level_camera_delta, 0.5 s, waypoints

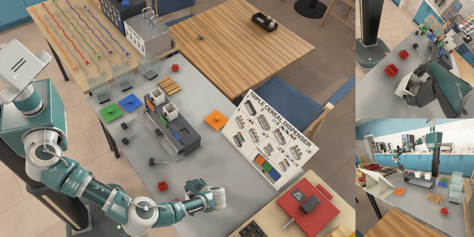R 73 1230 447, 0 100 1, -58 -1 81, 56, tips 15 12 124, 23 83 126, 6 83 126, -10 40 66, -21 39 60. Base. Camera 1320, 0 82 58, 100 0 0

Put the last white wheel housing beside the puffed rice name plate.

R501477500500500500481t503537490i499481497m500481495r500500498l500500497 B500500500
